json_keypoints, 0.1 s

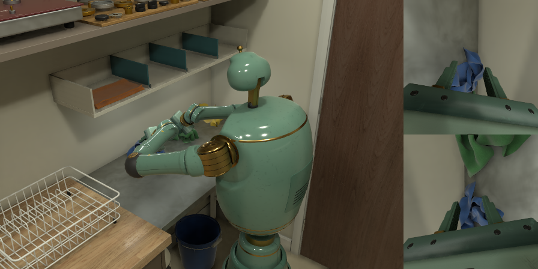R 614 -156 976, 75 -1 -66, -64 -26 -72, 45. L 604 53 977, 75 1 -66, 64 -26 72, 53. Base. Camera -601 1160 1919, 54 -69 -48, -79 -61 -1
{"right": {"points": [524.2, -154.4, 1055.6, 634.9, -147.2, 999.4, 592.9, -164.0, 952.4]}, "left": {"points": [514.3, 51.8, 1056.0, 627.7, 43.1, 1003.1, 580.9, 62.1, 950.3]}, "base": [0.0, 0.0, 0.000]}

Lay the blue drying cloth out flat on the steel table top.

{"right": {"points": [541.4, -150.9, 1047.2, 652.4, -147.0, 991.4, 609.3, -154.7, 943.2]}, "left": {"points": [531.4, 48.8, 1049.5, 646.5, 44.9, 997.9, 594.5, 54.1, 940.4]}, "base": [0.0, -0.2, 0.000]}
